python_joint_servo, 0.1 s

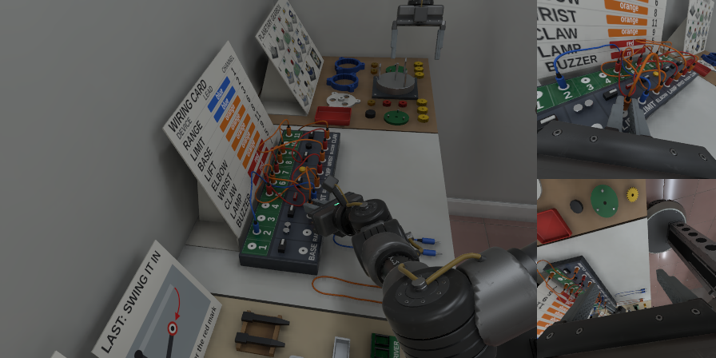R joints 143 75 -130 122 -74 34 51, 381 -392 244, 0 42 -91, -100 0 0, 100. L joints 73 35 -111 108 9 -33 -101, 589 48 72, 64 -63 -44, -70 -72 0, 12. Torso joints 710. Base. Camera 469 762 739, 23 -75 -63, -97 -23 -8
right.servo_j([2.495, 1.308, -2.268, 2.138, -1.285, 0.592, 0.889])
right.gripper.move(0.100)
left.servo_j([1.274, 0.608, -1.941, 1.890, 0.153, -0.570, -1.770])
left.gripper.move(0.012)
torso.move(0.710)
base.move(0.000, 0.000, 0.000)

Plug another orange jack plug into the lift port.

right.servo_j([2.490, 1.304, -2.269, 2.132, -1.282, 0.592, 0.887])
left.servo_j([1.255, 0.602, -1.944, 1.868, 0.170, -0.557, -1.786])
left.gripper.move(0.000)
